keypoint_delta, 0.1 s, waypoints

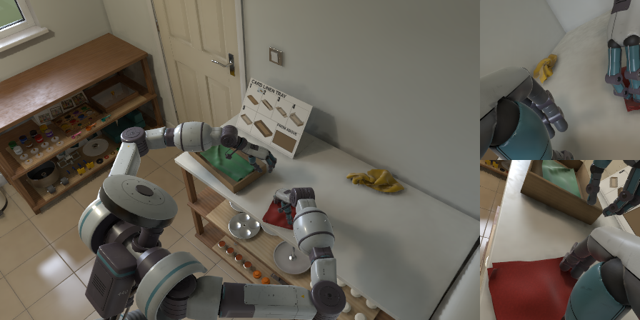R 117 1471 1128, -1 100 2, -37 -2 93, 110, tips 21 -7 153, 30 123 155, 6 122 155. L 40 1404 1335, 24 97 -3, -96 25 14, 28, tips 21 -34 153, 30 -82 155, 6 -82 155. Base. Camera 2293, -4 71 71, 100 6 0

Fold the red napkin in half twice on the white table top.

R500506500498500505501500496t500501500i500499500m500499500 L499500500501501500501501500t500500500i500500500m500500499 B500500500
